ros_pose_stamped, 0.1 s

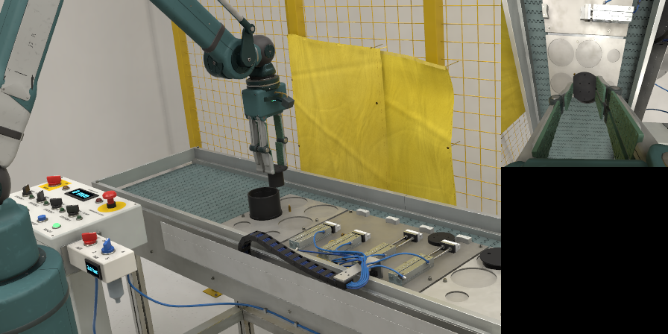R 612 -550 163, 0 -1 -100, -73 69 -1, 51. Camera -1254 -676 753, 95 10 -31, 6 -99 -12
pose: {position: {x: 0.6125, y: -0.5501, z: 0.1629}, orientation: {x: 0.395, y: -0.919, z: 0.006, w: 0.005}}
gripper: {position: 0.0512}

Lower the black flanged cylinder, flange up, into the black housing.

pose: {position: {x: 0.6314, y: -0.5166, z: 0.1492}, orientation: {x: 0.396, y: -0.918, z: 0.001, w: 0.000}}
gripper: {position: 0.0415}
